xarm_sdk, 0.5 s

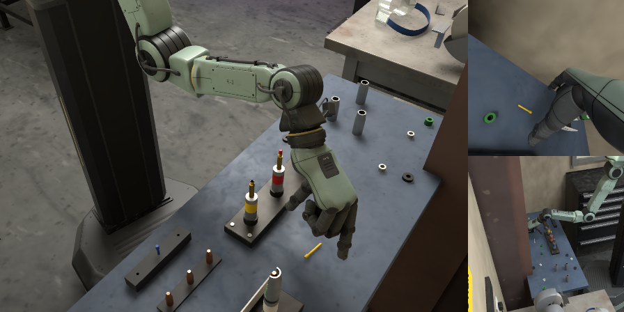R 689 73 87, 0 -23 -97, 100 0 0, 81, tips 19 -11 148, 20 124 149, 8 53 89, -13 49 80. Base. Camera 1004 -349 767, -57 42 -70, 60 80 0
arm.set_servo_cartesian([689.1, 72.7, 87.1, -179.8, 13.1, 90.2])
arm.set_gripper_position(596)
arm.move_thumb(19.4, -11.4, 148.0)
arm.move_index(19.7, 124.1, 148.7)
arm.move_middle(8.1, 53.0, 89.5)
arm.move_ring(-13.4, 48.6, 79.6)
base.move(0.0, 0.0, 0.0)

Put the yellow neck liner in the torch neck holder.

arm.set_servo_cartesian([691.1, 66.4, 75.9, -179.6, 5.1, 91.3])
arm.set_gripper_position(518)
arm.move_thumb(19.5, -4.4, 148.6)
arm.move_index(19.8, 111.5, 149.7)
arm.move_middle(8.1, 53.0, 89.6)
arm.move_ring(-13.3, 48.6, 79.7)
